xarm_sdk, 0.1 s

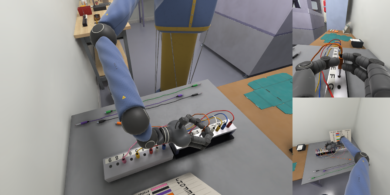R 836 128 139, -42 87 -26, 90 44 3, 5, tips 0 -16 158, 15 12 161, -15 12 161. Base. Camera 1154 -40 652, -66 -17 -73, -19 98 -5
arm.set_servo_cartesian([836.2, 127.7, 139.3, 173.1, -74.7, 122.7])
arm.set_gripper_position(28)
arm.move_thumb(0.0, -15.5, 158.0)
arm.move_index(15.2, 11.7, 160.9)
arm.move_middle(-15.2, 12.2, 160.6)
base.move(0.0, 0.0, 0.0)

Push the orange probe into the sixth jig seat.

arm.set_servo_cartesian([835.8, 127.6, 135.0, 173.8, -74.7, 122.1])
arm.set_gripper_position(0)
arm.move_thumb(0.0, -11.9, 156.2)
arm.move_index(15.2, 9.5, 159.9)
arm.move_middle(-15.2, 10.0, 159.5)
